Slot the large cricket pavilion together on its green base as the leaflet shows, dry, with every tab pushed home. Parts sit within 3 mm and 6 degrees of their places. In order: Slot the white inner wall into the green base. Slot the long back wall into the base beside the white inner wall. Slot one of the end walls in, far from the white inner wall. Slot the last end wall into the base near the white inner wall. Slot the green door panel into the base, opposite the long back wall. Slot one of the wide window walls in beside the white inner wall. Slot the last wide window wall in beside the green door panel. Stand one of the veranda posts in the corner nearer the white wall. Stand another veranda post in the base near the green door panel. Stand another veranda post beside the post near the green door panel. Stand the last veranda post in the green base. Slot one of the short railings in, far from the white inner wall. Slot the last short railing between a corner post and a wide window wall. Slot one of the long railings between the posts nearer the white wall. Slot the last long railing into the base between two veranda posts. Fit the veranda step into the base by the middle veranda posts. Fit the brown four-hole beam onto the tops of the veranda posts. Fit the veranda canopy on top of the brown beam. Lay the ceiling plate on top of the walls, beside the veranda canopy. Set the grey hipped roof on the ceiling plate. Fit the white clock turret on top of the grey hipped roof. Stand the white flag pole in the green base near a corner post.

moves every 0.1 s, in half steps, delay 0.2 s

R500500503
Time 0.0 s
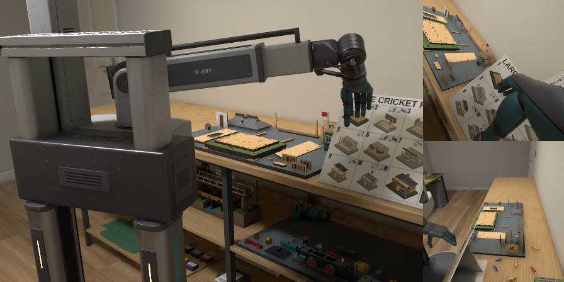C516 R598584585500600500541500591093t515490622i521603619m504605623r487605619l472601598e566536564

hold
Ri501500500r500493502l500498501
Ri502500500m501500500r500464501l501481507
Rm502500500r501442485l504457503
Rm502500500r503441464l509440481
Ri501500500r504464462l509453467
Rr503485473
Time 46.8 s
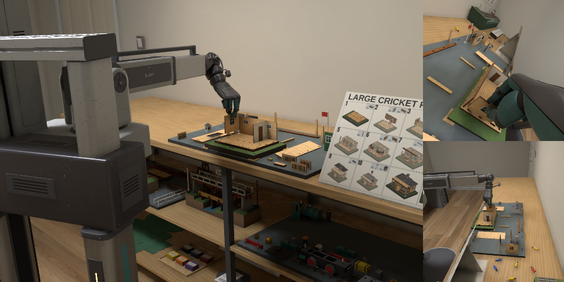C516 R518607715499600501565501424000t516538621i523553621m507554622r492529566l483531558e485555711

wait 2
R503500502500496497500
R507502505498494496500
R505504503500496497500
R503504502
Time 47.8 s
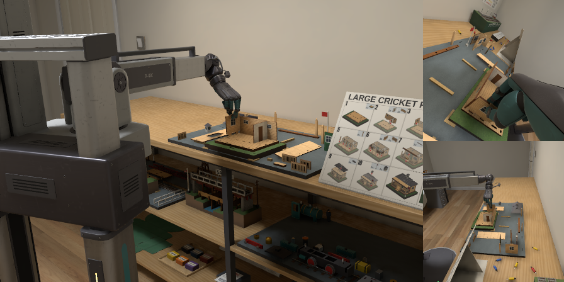C516 R518608716501600501567499426000t516538621i523553621m507554622r492529566l483531558e485556711

R502510501
R500510500
R501508498
R503508500
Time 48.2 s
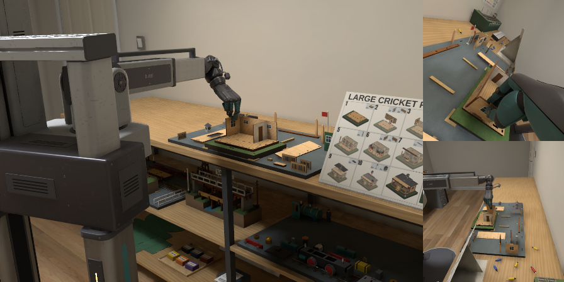C516 R518610716501600501567499426000t516538621i523553621m507554622r492529566l483531558e485558711

hold
R500502500
R500502500t500507498
hold
Rt500505498i500498499m499498499
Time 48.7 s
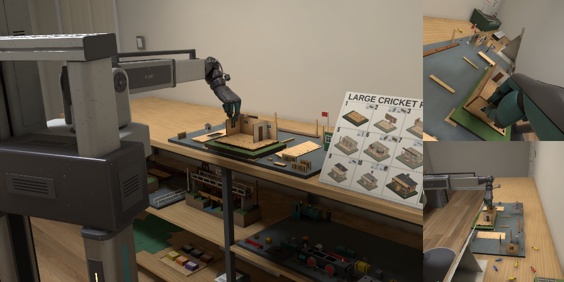C516 R518611716501600501567499426000t516538621i523553621m507554622r492529566l483531558e485559711

Rt500502500i500499500m500499500r500500499l500500501
Rt500499500i500501500m500501500r500499500l499500500
Rr499500500l501500500
Rt500499499i500501500r500501500l501500500
Ri500501501m500501500r500501500
Rt500497500i500503501m500503500
Rt500495500i500507501m500507500r500500503l500500503
Ri500507501r499501504l500500505
Rt500498501r499502505l500501509
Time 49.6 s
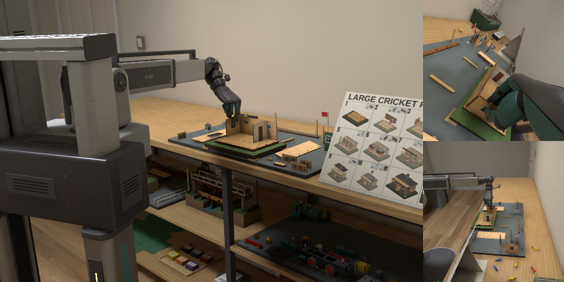C516 R518611716501600501567499426005t516536621i524556621m506556623r492530566l483531558e485559711

R502498501t500500501r499502505l500501506
R502490501m500501500r500501503l499501504
R500480500r500500502l500501502
R500468500l500501502
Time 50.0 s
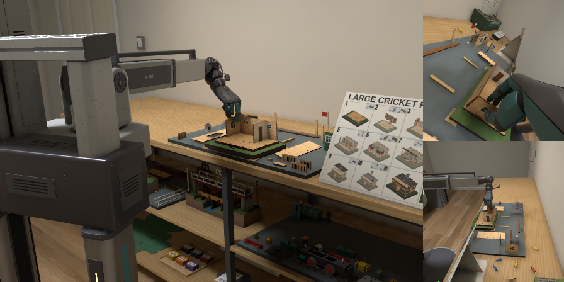C516 R518611716501600501567499426015t515532622i524562623m507562622r491532573l482531565e485559711

R502460501r500500502l500501502
R502466501
R501480498l500500502
Rr500500501l501500503
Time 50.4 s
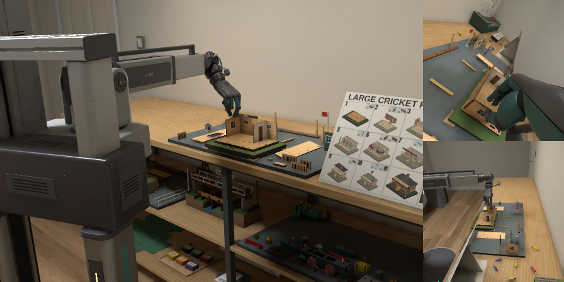C516 R518605716501600501567500426015t515532622i524562623m507563623r491532576l482532567e485553711

R502498501l500500501
Rl500500501
Rl500500501
hold
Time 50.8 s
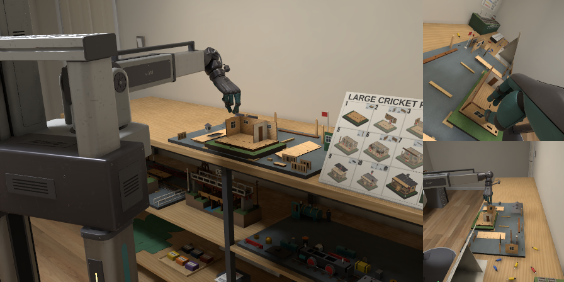C516 R518602716501600501567499426015t515532622i524562623m507563623r491532578l482532569e485551711

B499495500
B498486500
B497475500
B497466500
B496458500
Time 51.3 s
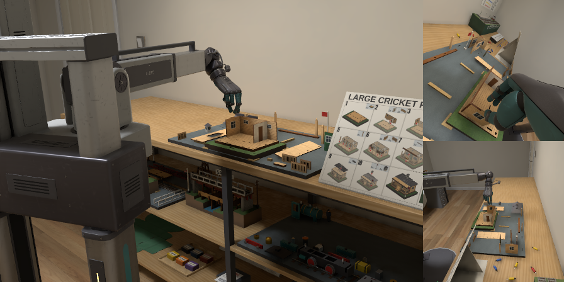C516 R520602715502600500567499426015t515532622i524562623m507563623r491532578l482532570e487551710

B495451500
B494444500
B493439501
B493437501
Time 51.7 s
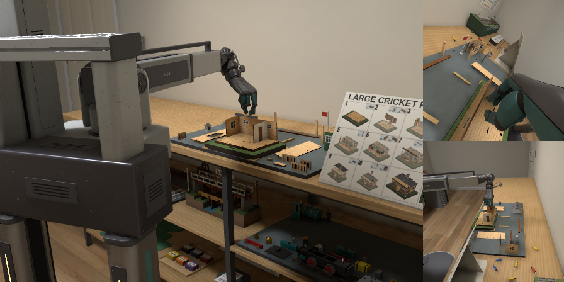C516 R536602705502600501567499426015t515532622i524562623m507563623r491532578l482532570e503551700

B493437500
B493437500
B493440500
B494445500
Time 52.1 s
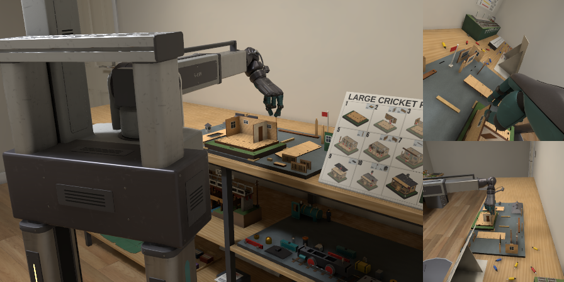C516 R560602691501600501567499426015t515532622i524562623m507563623r491532578l482532570e526551687

B495452500
B495459500
B496467500
B498476500
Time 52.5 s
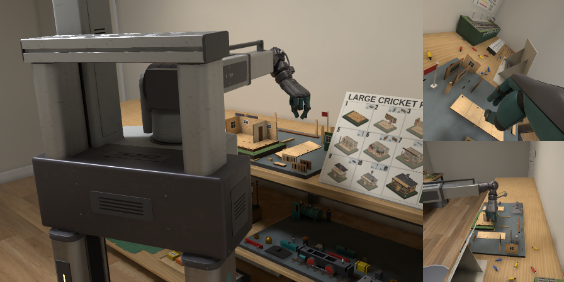C516 R581602679501600501567500426015t515532622i524562623m507563623r491532578l482532570e547551674

B499487500
hold
hold
hold
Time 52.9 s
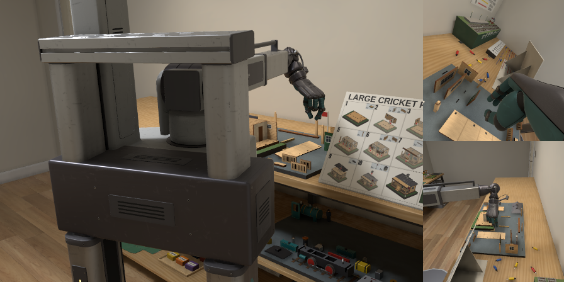C516 R591602673501600501567500426015t515532622i524562623m507563623r491532578l482532570e557551669

hold
hold
R514502500
R529506501
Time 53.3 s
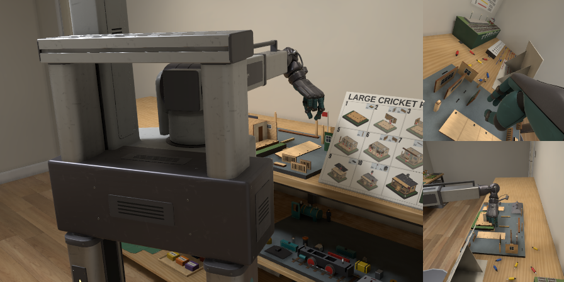C516 R590602673501600501567499426015t515532622i524562623m507563623r491532578l482532570e557551669

R554510499
R577514498499500502500
R593518500
R600520500
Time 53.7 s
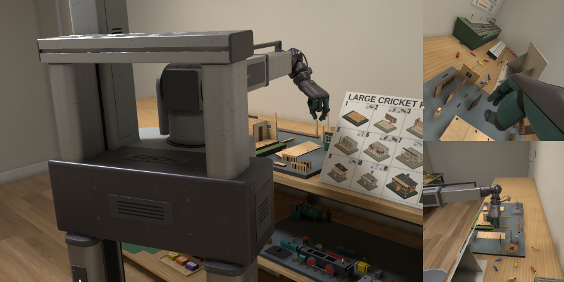C516 R597603673501600500567499426015t515532622i524562623m507563623r491532578l482532570e562552669

R602520498
R594518498500500500500
R579516499
R560514498
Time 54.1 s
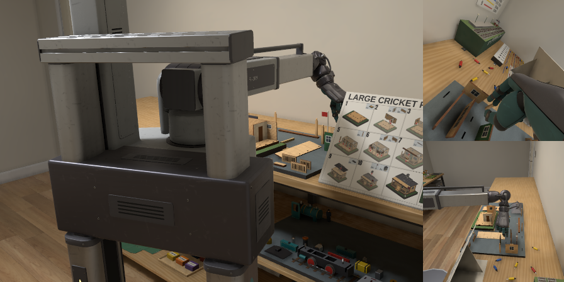C516 R618607673500600500567500426015t515532622i524562623m507563623r491532578l482532570e582556670

R536514498498500499500
R514514500
R504510501
hold
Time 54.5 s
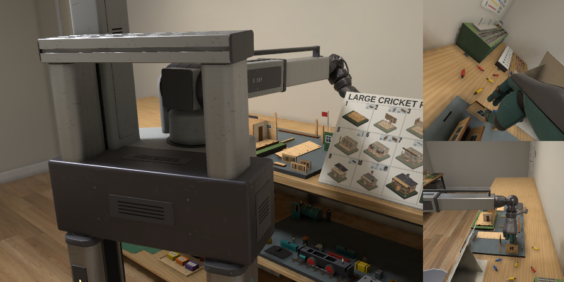C516 R631611673500600499567500426015t515532622i524562623m507563623r491532578l482532570e594559671

hold
hold
R500508500
R498516499
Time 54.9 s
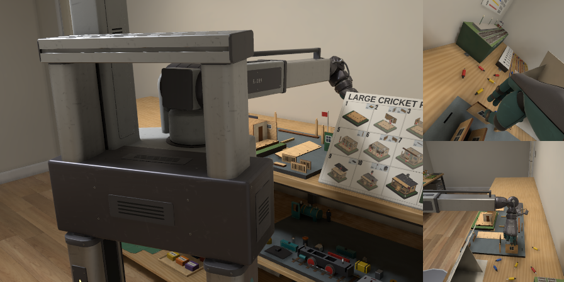C516 R632612672500600499567499426015t515532622i524562623m507563623r491532578l482532570e595560671

R500522497
R501524498
R500520500
R500516500
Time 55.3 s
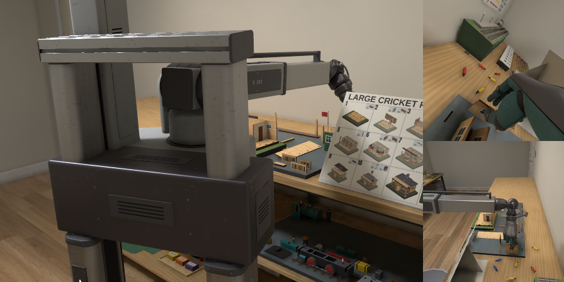C516 R631616672500600499567499426015t515532622i524562623m507563623r491532578l482532570e594563671

hold
hold
Rt500502500i500497500m500499501
Rt500506500i500494499m500496501
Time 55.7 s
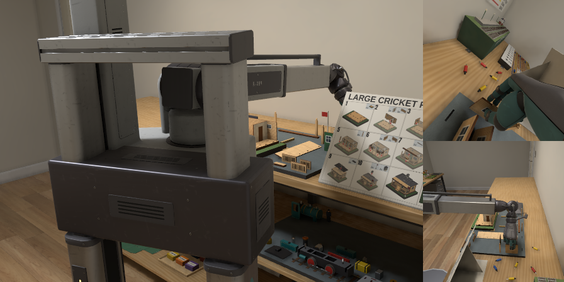C516 R631619672500600499567499426015t515532622i524562623m507563623r491532578l482532570e594566671

Rm500495500
Rt499505500i500495499m500494500
Rt499505500i500495499m500494500
Rt500505500i500496499m500494500
Rt500503499i500499500m500499499
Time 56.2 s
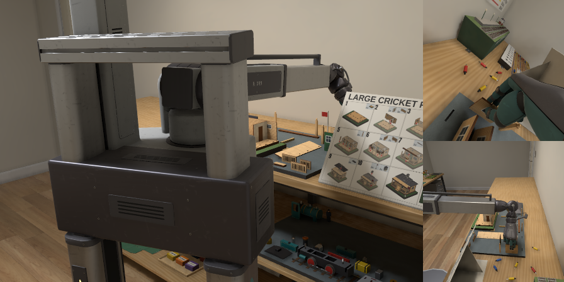C516 R631618672500600499567499426004t515538622i524556622m507558623r491532578l482532570e594566671

Rt501508496i499498499m499498497r500499498l501500499
Rt502512494i499496499m499495497r500499496l502499496
Ri498495498m499494497
Ri498494498r500499496l502499496
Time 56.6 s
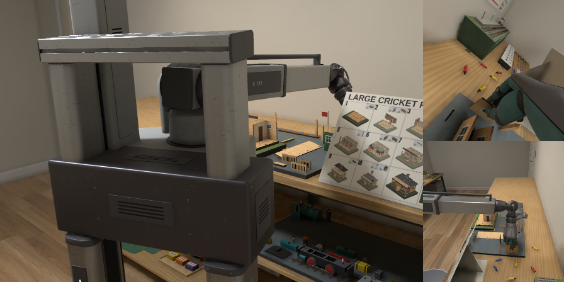C516 R631618672500600499567499426001t515539622i524555621m506556623r491532578l482532570e594566671

Rm500494497r500499496l501499496
Rr500499496l501499496
Rr500499496l501500496
Rr500499496l501500496
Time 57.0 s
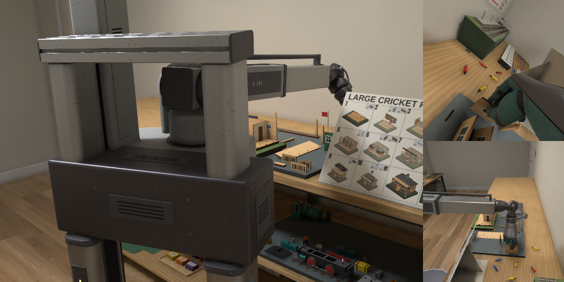C516 R631619672500600499567499426000t515540622i523555621m506555623r492530573l483531564e594566671

Rm499495498r500499496
R500492500t501509496i500496498m499496498r500499496l500500498
R500484500t501509497i500496499r500500496l500500498
R502470501t501508497r500500496
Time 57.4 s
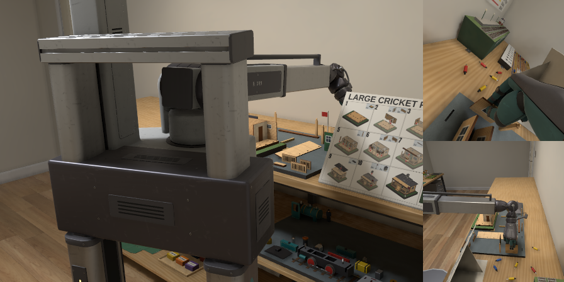C516 R631619672500600499567499426000t515540622i523554621m506555622r492529569l484530559e594566671

R502456501m500496499
R500434500m500497499r500500497
R500412500t501508497i499497499
R497400500t501507497l501501502
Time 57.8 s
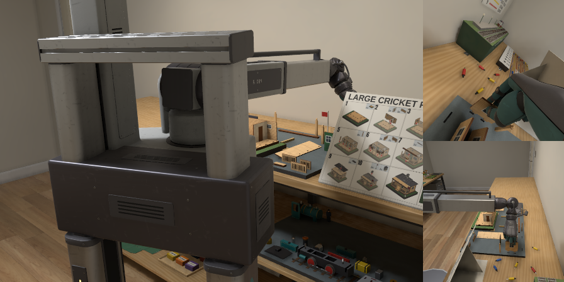C516 R632612672500600499567499426000t515540622i524554621m506555623r492529565l483530557e594560671

R489400502
R459418506502500501500
R430442509503500500500r500501499l500500502
R409468511
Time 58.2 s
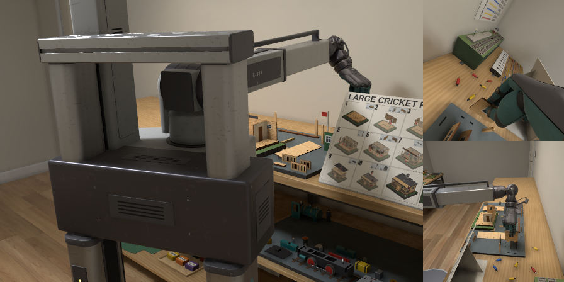C516 R630591672500600499567499426000t515539622i523554621m506555623r492529565l483531557e593542671

R399490512
R396500512
R394502511502500501500
R394502511
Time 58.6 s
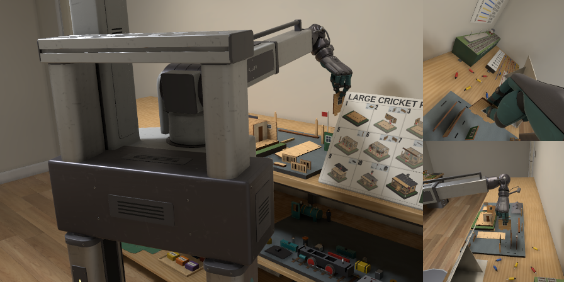C516 R612583675501600501567500426000t515539622i523554621m506555623r492529565l483531558e576535671

R394502511502500501500
R396502512
R393502513
R396502512502500501500
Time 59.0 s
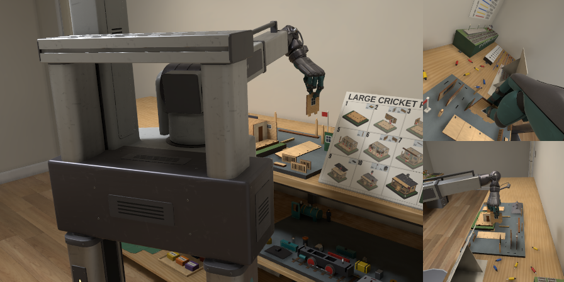C516 R588583677501600502568500426000t515539622i523554621m506555623r492529565l483531558e555535671

R396504512
R403520512
R413540512
R445566508496500502500
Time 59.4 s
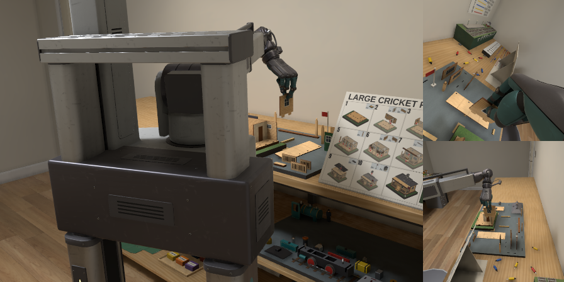C516 R565583680502600503568501426000t515539622i523554621m506555623r492529565l483531558e534535672

R475586504493500503500
R495580504495500504500
R502564501
R503544500499500502500
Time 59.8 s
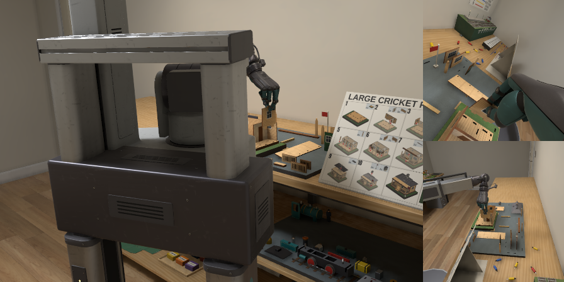C516 R551597681502600500568499426000t515539622i523554621m506555623r492529565l483531558e523547674

R503526500
R503510500499500502500
R503502500
hold
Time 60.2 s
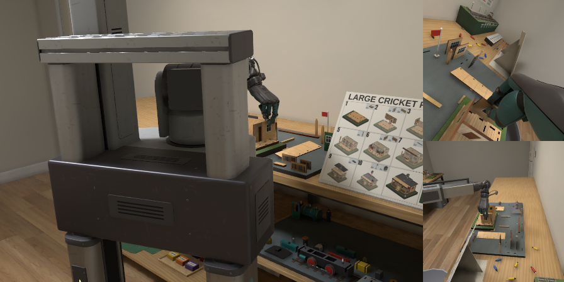C516 R551607681501600499568499426000t515539622i523554621m506555623r492529565l483531558e523556675

hold
hold
hold
R503500500
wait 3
R503500502500502497500
R505502506498502496500
R506504509498502496500
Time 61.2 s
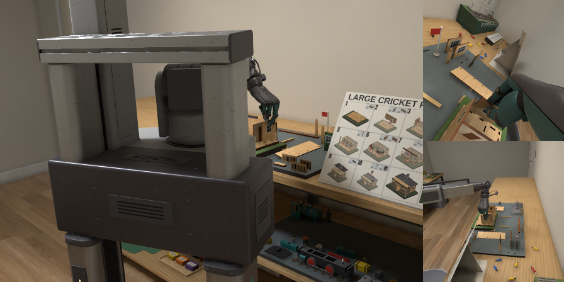C516 R551607681500600499568499426000t515539622i523554621m506555623r492529565l483531558e524556675

R505504506
R503502502500502500500
R503502500t500507498
R503504500
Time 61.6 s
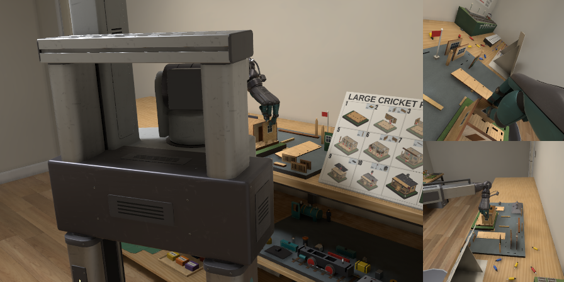C516 R552608683503600497566496425000t515539622i523554621m506555623r492529565l483531558e524557677

R502506501
R502508501
R503508500
R503512500
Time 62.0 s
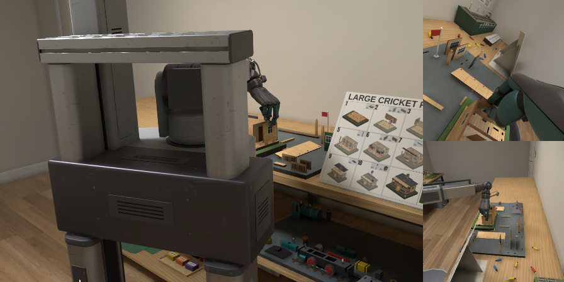C516 R552609683502600497566496425000t514539622i523554621m506555623r492529565l483531558e524558678

R502498501
R502492501
hold
hold
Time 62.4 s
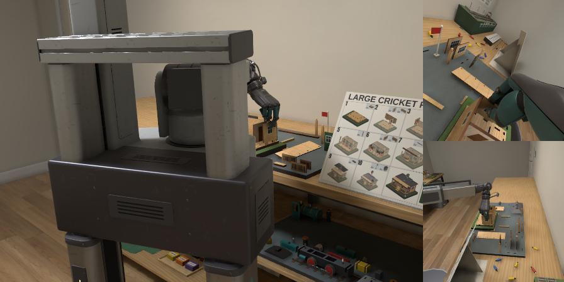C516 R552610683502600498566497425000t514539622i523554621m506555623r492529565l483531558e524558678

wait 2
R503496500
R504492501t502507497
hold
R503498500
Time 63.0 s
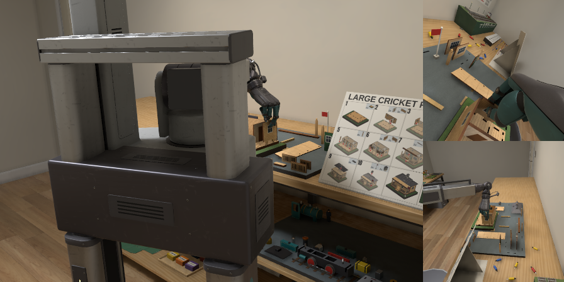C516 R552609683502600498566497425000t514539622i523554621m506555623r492529565l483531558e524558678

hold
hold
hold
R500502500502502501500
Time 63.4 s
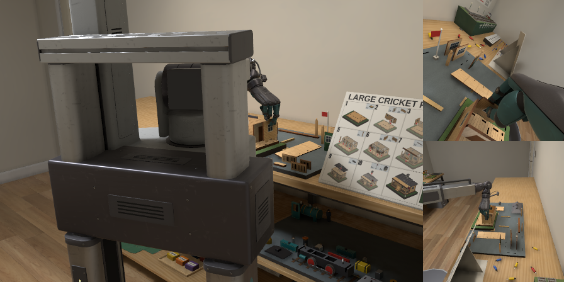C516 R553608682502600498566497425000t514539622i523554621m506555623r492529565l483531558e524557678

R500504497504504501500
R501506498
hold
R502504501
R503504500
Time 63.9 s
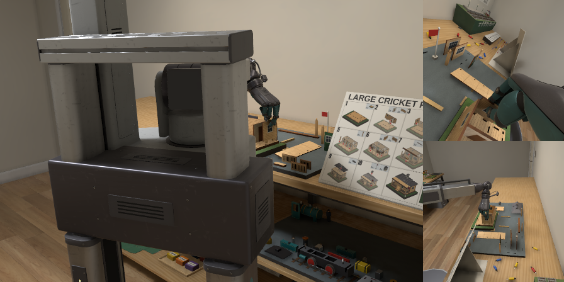C516 R552609682502600500565498424000t514539622i523554621m506555623r492529565l483531558e524557677

R503506500
R503508500
R502510501
R502510501
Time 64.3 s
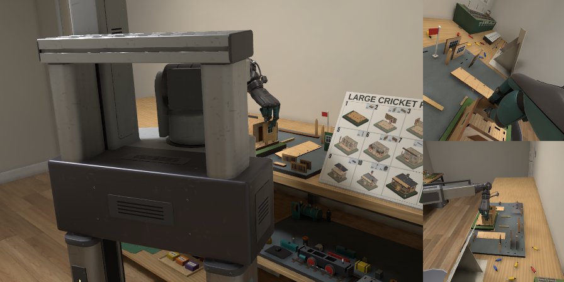C516 R553610682502600499565498424000t514539622i523554621m506555623r492529565l483531558e525558677

R502508501
R503508500
hold
hold
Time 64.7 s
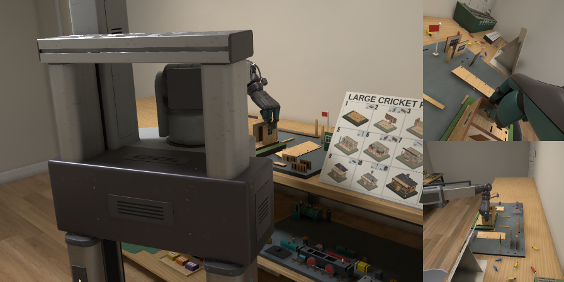C516 R552612682502600499565498424000t514539622i523554621m506555623r492529565l483531558e525560677

Rt503507498
hold
Rt502505498m500498499
Rt500502500i500499500m500499500r500500499
Rt499500500i500501500m500501500r500500501l501500500
Rt500499500r499500500l500500499
Ri500501500r500500499l499500500
Rt500499500i500501501m500501500r500500499l500500501
Rt500497500i500503501m500503500l501500501
Rt500495500i500507502m500506500r500500503l501500502
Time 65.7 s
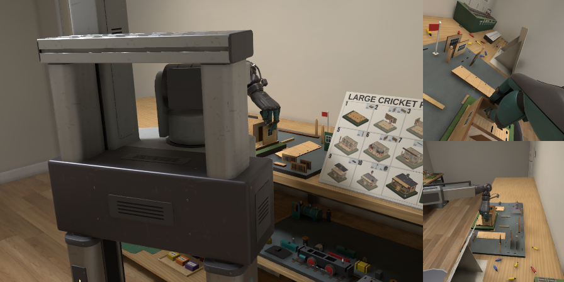C516 R553613682502600499565498424003t514537622i523555621m506556623r492529565l482531558e525561677

Rt501496500r500499506l500501508
Rr499499506l500501506
Rr499500505
Rr499501503l500500505
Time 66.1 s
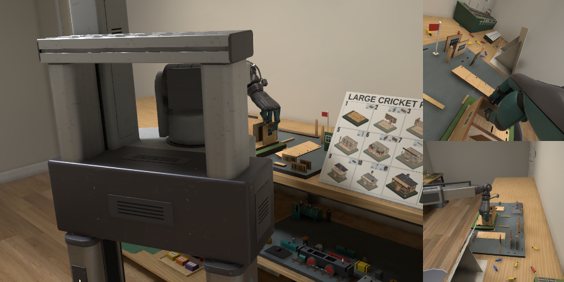C516 R553613682502600499565498424014t515533622i523562623m506562623r492529570l482531563e525561677

R500498500r500501503
R500488500r500501503l500500504
R503474500r500501502l500501502
R507448500500496500500r500501502l500501502
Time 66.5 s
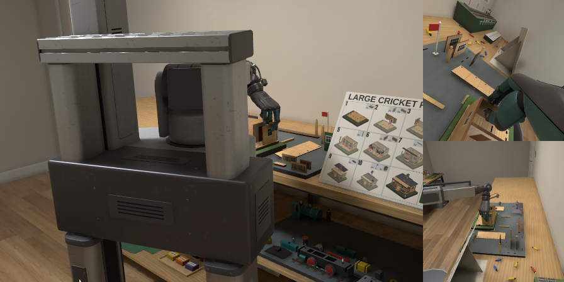C516 R552612682502600499565498424015t515533622i523562623m506562623r492530575l482531567e524560677

R511430498499490502500l500501502
R523444495499480502500r500501501
R535466493500470500500
R540484492500464500500
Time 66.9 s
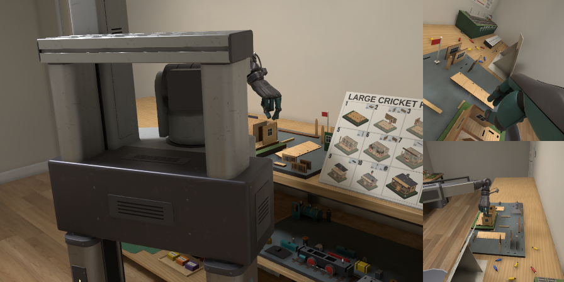C516 R554600682502600499569498427015t515533622i523562623m506562623r492531578l482532570e525551676

R543498491500464500500
R543506491500464500500
R540512492500466500500
R540512492500466500500
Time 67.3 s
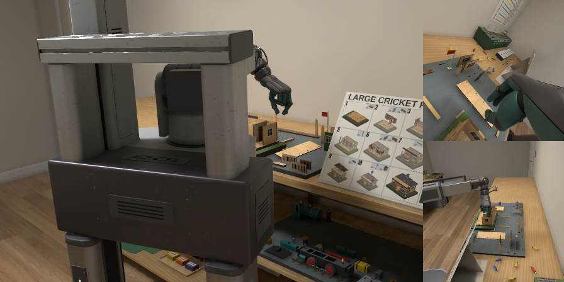C516 R563598680501600499585499448015t515533622i523562623m506562623r492531578l482532570e529548669

R540512492501464498500
R540512492501464498500
R539512490500466500500
R540512492500466500500
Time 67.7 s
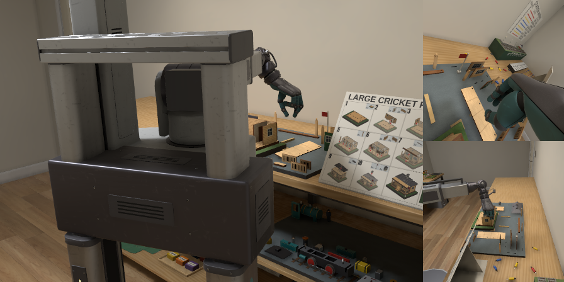C516 R571600678501600499596499473015t515533622i523562623m506562623r492531578l482532570e534550660

R540512492500464500500
R541512490500464500500
R540512492502466501500
R540512492502466501500
